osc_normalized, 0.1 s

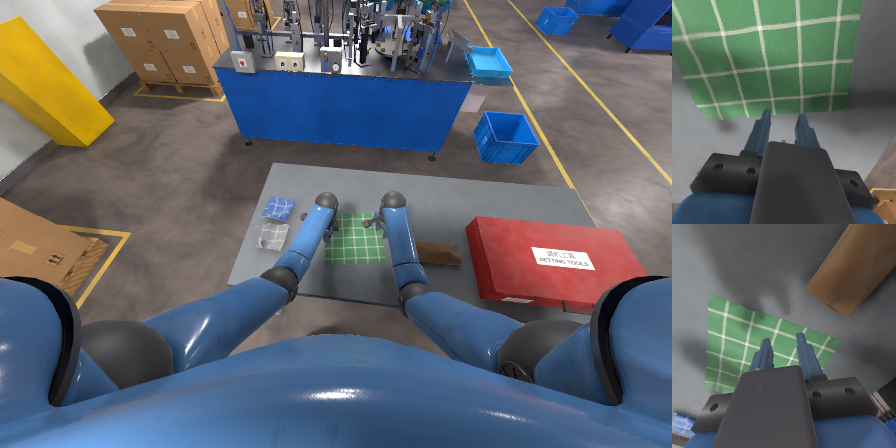R 566 -194 874, 8 -3 -100, -85 -52 -5, 35. L 555 30 858, -1 0 -100, -97 25 1, 36. Base. Head 0 58. Camera 99 0 1682, 53 0 -85, 0 -100 0

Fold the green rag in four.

[0.010, 0.002, -0.025, 0.009, 0.022, -0.108, 0.26, 0.015, -0.009, -0.015, 0.000, 0.000, 0.056, 0.23, 0.000, 0.000, 0.000, 0.000, 0.000]
